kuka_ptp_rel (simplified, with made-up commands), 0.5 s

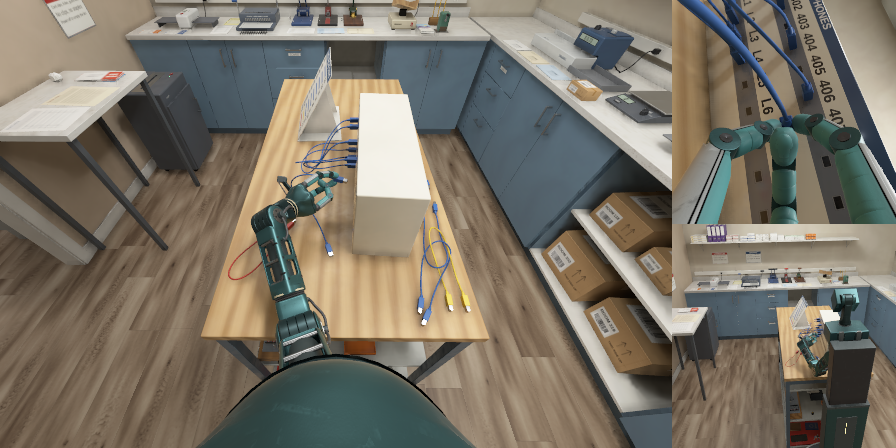R joints -20 29 84 -42 -63 94, 689 5 116, 63 -78 4, -57 -42 71, 16, tips 0 -10 153, 15 9 156, 19 -11 112. Torso joints 632. Base. Head 0 50. Camera 107 0 622, 64 0 -77, 0 -100 0

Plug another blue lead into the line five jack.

GRIP(1.1)
SET_thumb({thumb_x 0.0, thumb_y -5.2, thumb_z 1.0})
SET_middle({middle_x 0.3, middle_y -0.2, middle_z -4.1})
